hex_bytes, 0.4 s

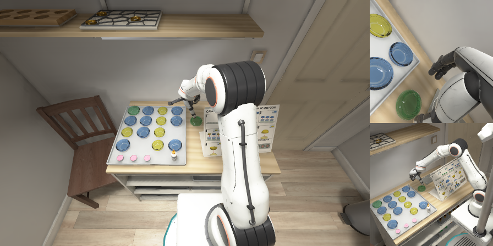R 49 704 701, 28 96 0, -16 4 99, 104, tips 21 4 177, 33 129 178, 9 129 178, -14 57 94, -30 55 84. Base. Head 0 50. Camera 828, 0 77 64, 100 0 0

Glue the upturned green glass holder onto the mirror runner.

7BF7B089689B94CB173D5800800800800800800800800800800800800800800800800800800800800
